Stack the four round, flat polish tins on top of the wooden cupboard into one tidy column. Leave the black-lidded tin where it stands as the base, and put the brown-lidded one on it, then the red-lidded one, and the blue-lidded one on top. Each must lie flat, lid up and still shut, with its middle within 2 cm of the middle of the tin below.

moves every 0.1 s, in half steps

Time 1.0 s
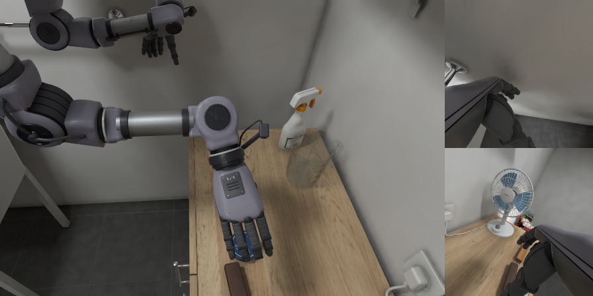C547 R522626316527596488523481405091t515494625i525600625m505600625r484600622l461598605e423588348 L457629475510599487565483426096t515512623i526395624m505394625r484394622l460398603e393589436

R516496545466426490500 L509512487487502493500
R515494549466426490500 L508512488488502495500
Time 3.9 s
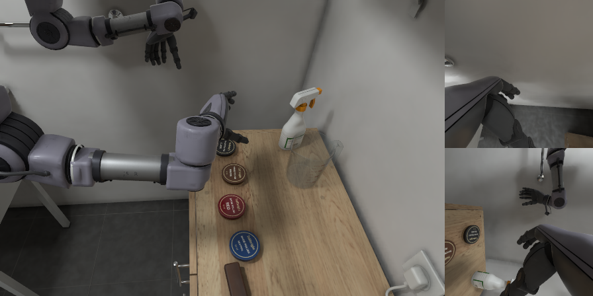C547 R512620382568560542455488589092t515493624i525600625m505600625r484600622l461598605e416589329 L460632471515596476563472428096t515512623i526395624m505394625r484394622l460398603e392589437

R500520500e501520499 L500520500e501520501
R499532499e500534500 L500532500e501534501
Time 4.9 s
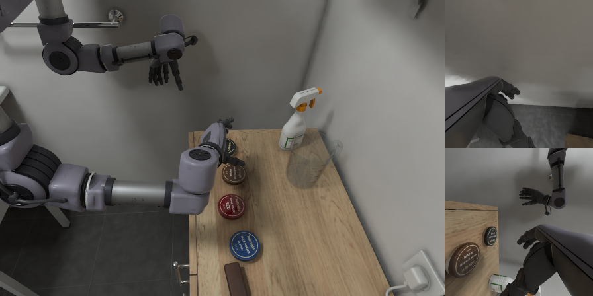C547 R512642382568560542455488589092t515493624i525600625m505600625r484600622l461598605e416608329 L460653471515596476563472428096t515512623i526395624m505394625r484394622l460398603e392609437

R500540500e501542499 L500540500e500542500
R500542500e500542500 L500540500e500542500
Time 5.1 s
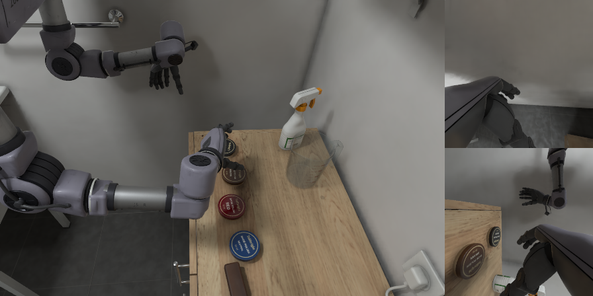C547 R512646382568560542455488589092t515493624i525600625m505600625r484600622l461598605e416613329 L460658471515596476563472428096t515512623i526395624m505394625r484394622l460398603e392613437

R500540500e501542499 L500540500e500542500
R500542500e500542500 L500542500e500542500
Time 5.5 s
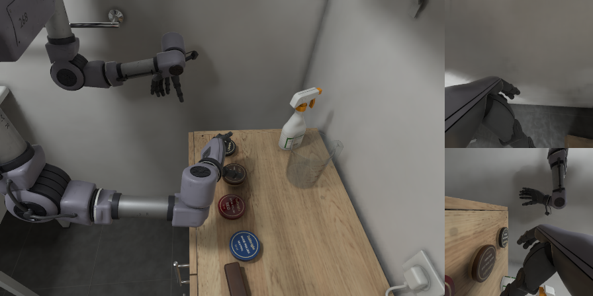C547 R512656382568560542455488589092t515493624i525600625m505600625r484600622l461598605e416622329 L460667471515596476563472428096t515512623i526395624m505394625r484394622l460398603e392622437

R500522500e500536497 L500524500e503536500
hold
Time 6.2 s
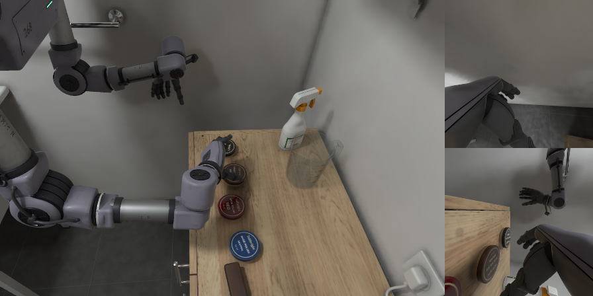C547 R512658382568560542455488589092t515493624i525600625m505600625r484600622l461598605e416626329 L460669471515596476563472428096t515512623i526395624m505394625r484394622l460398603e392626437

R510524507
R513532509
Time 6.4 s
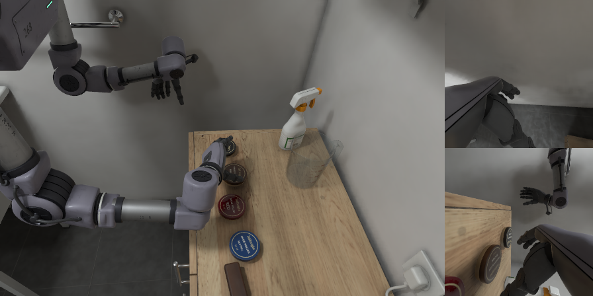C547 R513660382568560542455488589092t515493624i525600625m505600625r484600622l461598605e417626330 L460669471515596476563472428096t515512623i526395624m505394625r484394622l460398603e392626437

R514536508
R512540508500498500500
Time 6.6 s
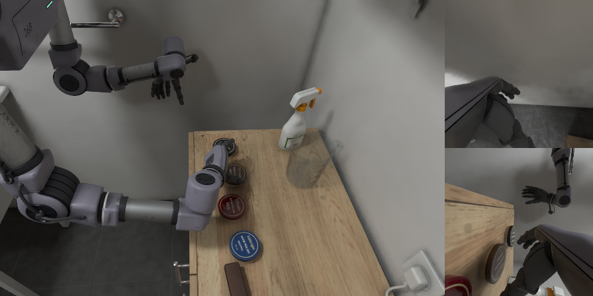C547 R514664383568560542455488589092t515493624i525600625m505600625r484600622l461598605e419626331 L460669471515596476563472428096t515512623i526395624m505394625r484394622l460398603e392626437

R510538507
R507534504
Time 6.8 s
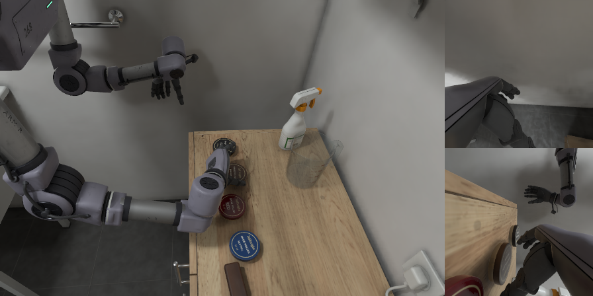C547 R516668384568560543455488588092t515493624i525600625m505600625r484600622l461598605e421626333 L460669471515596476563472428096t515512623i526395624m505394625r484394622l460398603e392626437

R503528503t500502500i500498500m500498500r500498500l500499501
R500520500t500505500i499494500m500495500r500495500l501496502
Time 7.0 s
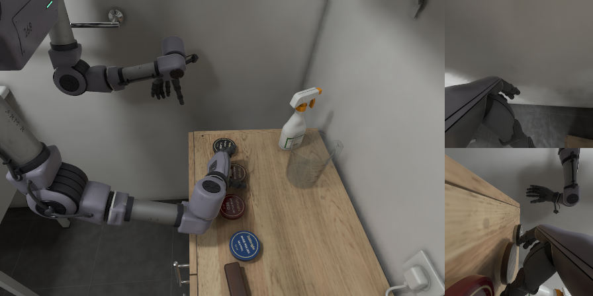C547 R516671384568560543454488588091t515494624i525599625m505600625r484600622l461598605e422626333 L460669471515596476563472428096t515512623i526395624m505394625r484394622l460398603e392626437

R500514500t500508500i499491500m500492500r501492500l501494503
Rt500510500i499490500m500490500r501490500l502492503
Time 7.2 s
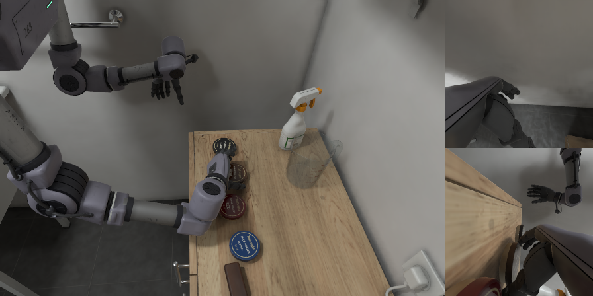C547 R516673384568560543455488588081t515498625i525594625m505595625r485595622l462595607e422626334 L460669471515596476563472428096t515512623i526395624m505394625r484394622l460398603e392626437

Rt500510500i499490500m500489500r501490500l502491503
Rt500501500i500499500m500501500r500495500
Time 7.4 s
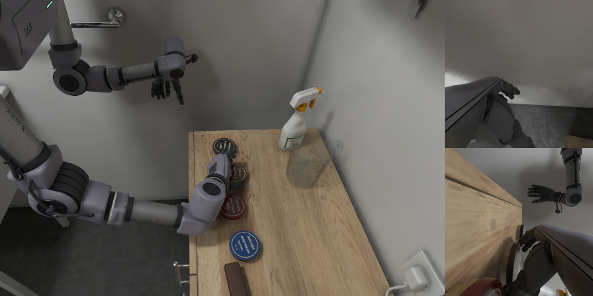C547 R516673384568560543455488588073t515502624i524591625m505589625r485589622l463589609e422626334 L460669471515596476563472428096t515512623i526395624m505394625r484394622l460398603e392627437

Rt500505501i500497501m500502500r500498500
Rt500511501i500494501m500502500
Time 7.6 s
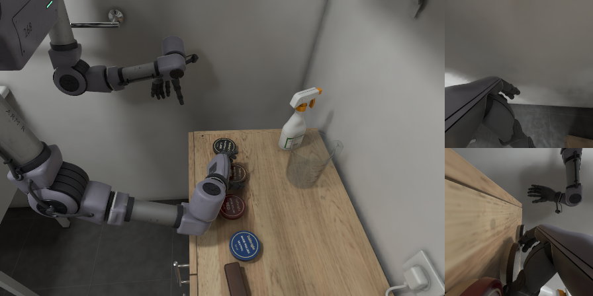C547 R516673384568560543455488588074t515501624i525591625m505590625r486587622l464586610e422626334 L460669471515596476563472428096t515512623i526395624m505394625r484394622l460398603e392627437

Rt501515501i499491501m500498500
Rt501513500i499491500
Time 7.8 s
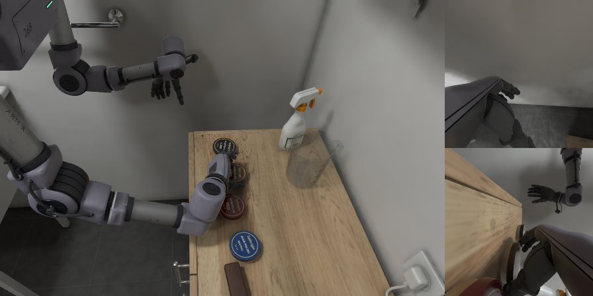C547 R516673384568560543455488588072t515504625i525592626m505590625r486587622l464586610e422626334 L460669471515596476563472428096t515512623i526395624m505394625r484394622l460398603e392627437

Ri499489500m500498500r500499500
R500498500
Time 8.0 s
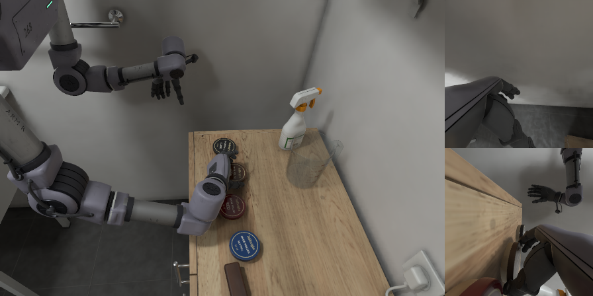C547 R516673384568560543455488588070t515505625i525592625m505589625r486587622l464586610e422626334 L460669471515596476563472428096t515512623i526395624m505394625r484394622l460398603e392627437

R500486500i499487500m500498500r500498500l500499500
R499470504t501512500
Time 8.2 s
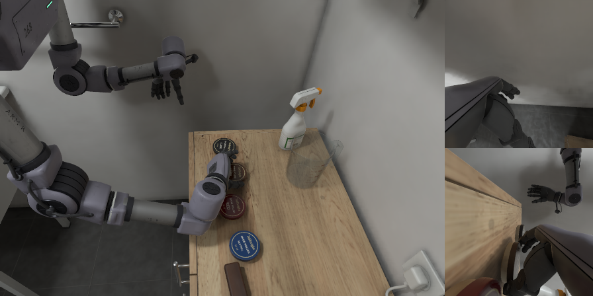C547 R516672384568560543455488588070t515505625i525592625m505588625r486586622l464585610e422626333 L460669471515596476563472428096t515512623i526395624m505394625r484394622l460398603e392627437

R495456517
R491448533500498500500
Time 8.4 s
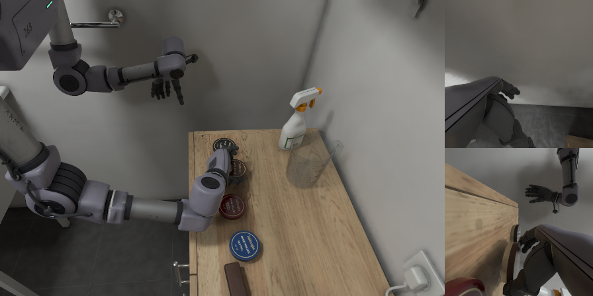C547 R516667386568560543455488588070t515504625i525591625m505587625r486585622l464585610e420626334 L460669471515596476563472428096t515512623i526395624m505394625r484394622l460398603e392627437

R487454553500496500500
R483466569500494500500
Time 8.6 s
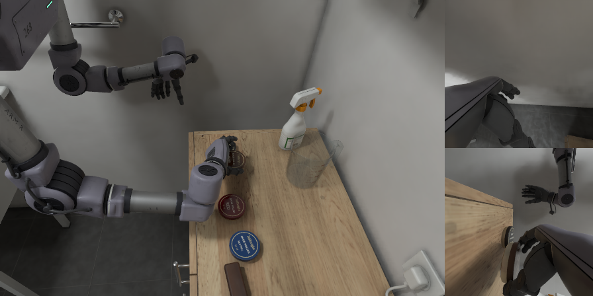C547 R514662391567560543454489588070t515504625i525591625m505587625r486585622l464585610e419626337 L460669471515596476563472428096t515512623i526395624m505394625r484394622l460398603e392626437

R483482574
R483494569500496500500
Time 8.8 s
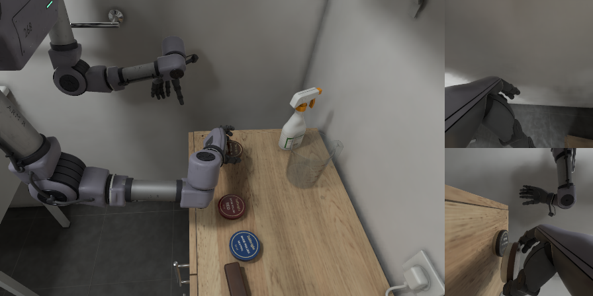C547 R512660399566560544452489587070t515504625i525591625m505587625r486585622l464585610e418627343 L460669471515596476563472428096t515512623i526395624m505394625r484394622l460398603e392626437

R486504550500496500500
R490508532
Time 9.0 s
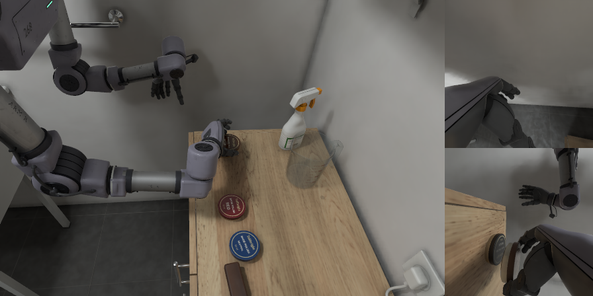C547 R511660405566560545451489587070t515504625i525591625m505587625r486585622l464585610e417626347 L460669471515596476563472428096t515512623i526395624m505394625r484394622l460398603e392626437

R495506517500498500500
hold
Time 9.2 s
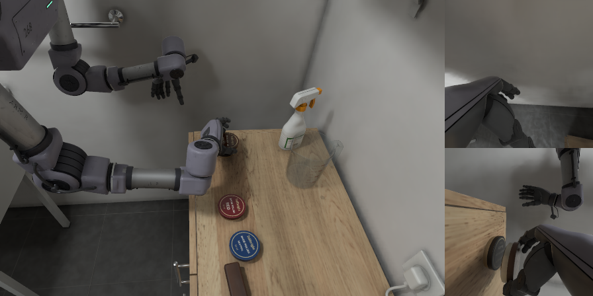C547 R510661407566560545451489586070t515504625i525591625m505587625r486585622l464585610e417626349 L460669471515596476563472428096t515512623i526395624m505394625r484394622l460398603e392626437

hold
hold
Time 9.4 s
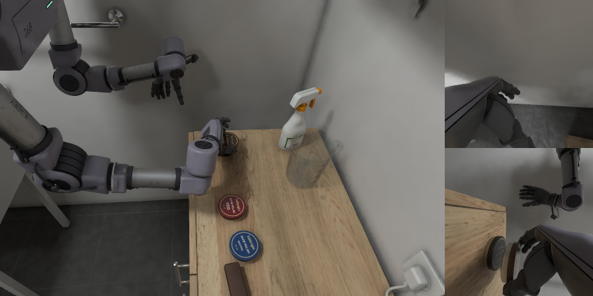C547 R510661407566560545450489586070t515504625i525591625m505587625r486585622l464585610e417626349 L460669471515596476563472428096t515512623i526395624m505394625r484394622l460398603e392626437

R496508513
R493516526501500501500
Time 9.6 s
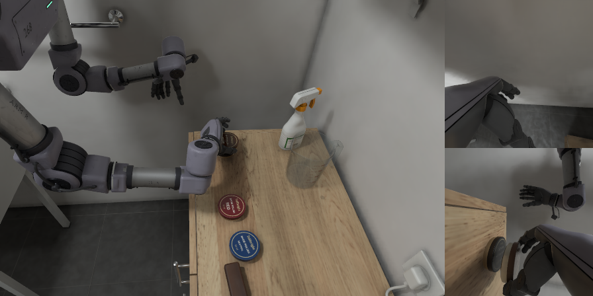C547 R510662409566560545450489586070t515504625i525591625m505587625r486585622l464585610e417626349 L460669471515596476563472428096t515512623i526395624m505394625r484394622l460398603e392627437

R493522526
R495524517
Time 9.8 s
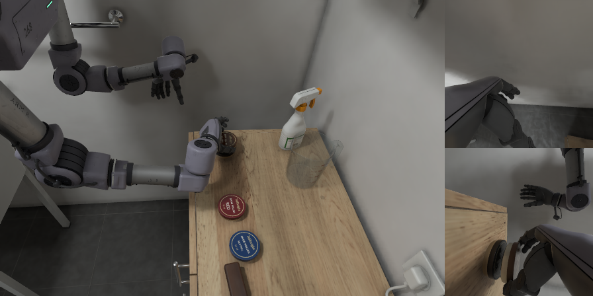C547 R509664411565560546450488586070t515504625i525591625m505587625r486585622l464585610e417626351 L460669471515596476563472428096t515512623i526395624m505394625r484394622l460398603e392627437

R499520507
R500514503t501510500i499491500
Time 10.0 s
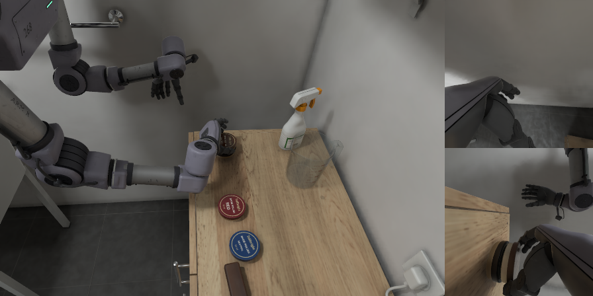C547 R509667412565560546450488586070t515504625i525591625m505587625r486585622l464585610e417626352 L460669471515596476563472428096t515512623i526395624m505394625r484394622l460398603e392627437

R500508500t500503500i500497500
R500504500t500499500i500501500
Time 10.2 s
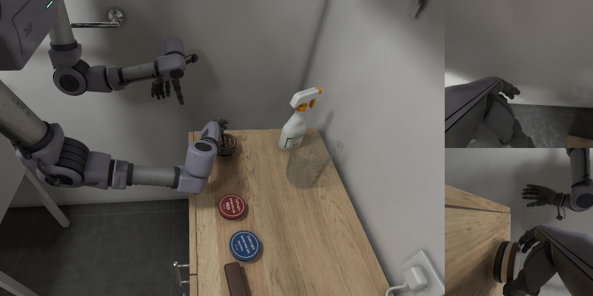C547 R509667412565560546450488586071t515504625i525592625m505587625r486585622l464585610e417626352 L460669471515596476563472428096t515512623i526395624m505394625r484394622l460398603e392627437

Rm500501500r500501500l500501500
R500498500t500499500m500502500r500502500l500502500
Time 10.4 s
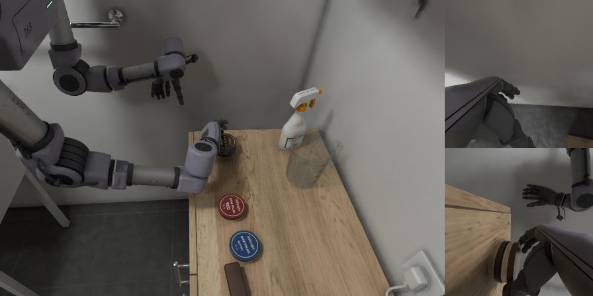C547 R509667412565560546450488586073t515503625i525593625m505587625r486585622l464586610e417626352 L460669471515596476563472428096t515512623i526395624m505394625r484394622l460398603e392626437

Rt500499500i500501500
Rt500497500i500503500m500504500r500504500l499503499
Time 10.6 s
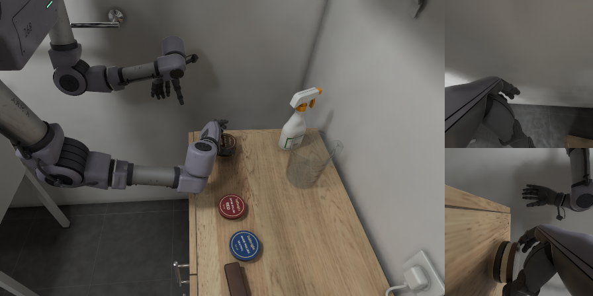C547 R509667412565560546450488586074t515502625i525594625m505589625r486587622l464587610e417626352 L460669471515596476563472428096t515512623i526395624m505394625r484394622l460398603e392627437

Rt500493500i501506500m500509500r499509500l498507497
Rt500490500i501507501m500512500r499512500l498508497
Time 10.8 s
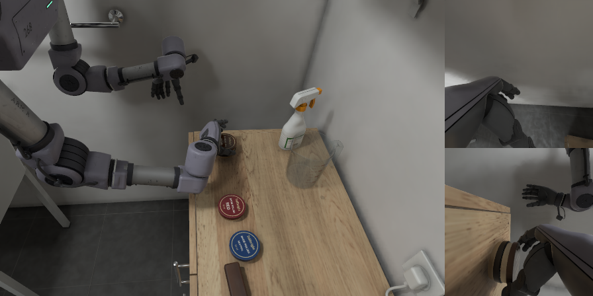C547 R509667412565560546450488586084t514497625i525598625m505595626r485592622l463589609e417626352 L460669471515596476563472428096t515512623i526395624m505394625r484394622l460398603e392627437

Rt500491499i501507500m500511500r499511500l497512495
Rt501496499i500503500r499509500
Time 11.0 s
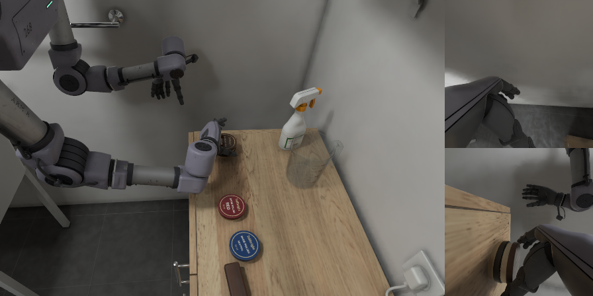C547 R509667412565560546450488586096t514491624i526603625m505602626r484600622l461597606e417626352 L460669471515596476563472428096t515512623i526395624m505394625r484394622l460398603e392627437

R500496500t501501500i500498500m500500499r500502500l499504498
R500478497t500504501i500499500m500499500
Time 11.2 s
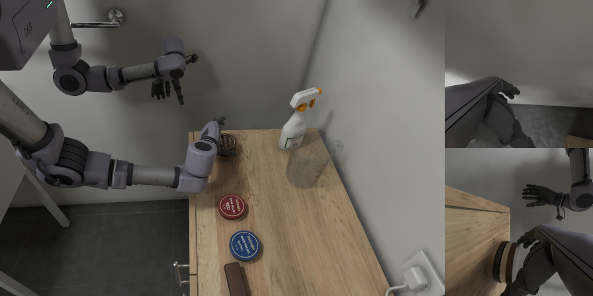C547 R509666412565560546450488586094t515492624i525601626m505601625r484602622l461599605e417626352 L460669471515596476563472428096t515512623i526395624m505394625r484394622l460398603e392627437

R500460489t500509502i500497501m500496500
R500456459500504500500t500501500i500499500m500499500
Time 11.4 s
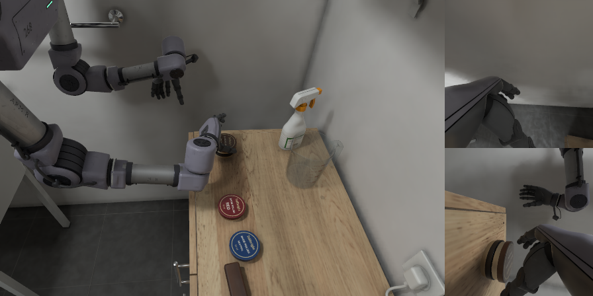C547 R509661410565560546451488586089t515497625i525601626m505600625r484601622l461598605e416626352 L460669471515596476563472428096t515512623i526395624m505394625r484394622l460398603e392627437

R500462426500510500500
R499476404500514500500t500496499
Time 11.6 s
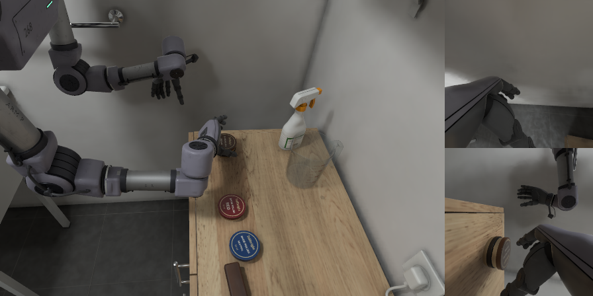C547 R509658401567560542455489588089t515495625i525596627m505600625r484601622l461598605e414627346 L460669471515596476563472428096t515512623i526395624m505394625r484394622l460398603e392627437

R499488395500514500500
R500496394500516500500i500503499
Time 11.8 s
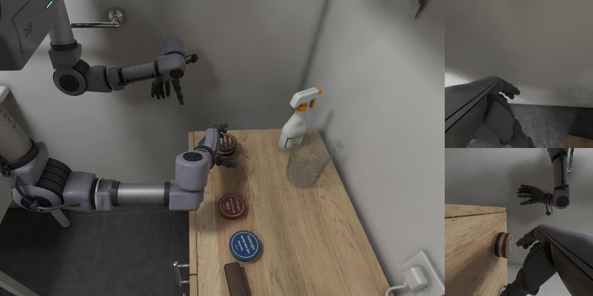C547 R509657390569561539459488591089t515494624i525596627m505600625r484601622l461598605e412627338 L460669471515596476563472428096t515512623i526395624m505394625r484394622l460398603e392627437

R500500391500516500500
R499504392500516500500i500503499
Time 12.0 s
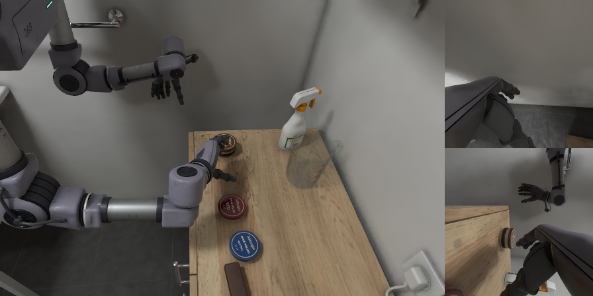C547 R509657378571561535465488593089t515493624i525595627m505600625r484601622l461598605e409627328 L460669471515596476563472428096t515512623i526395624m505394625r484394622l460398603e392627437

R500506394499516499500i500503499
R499510401499516499500
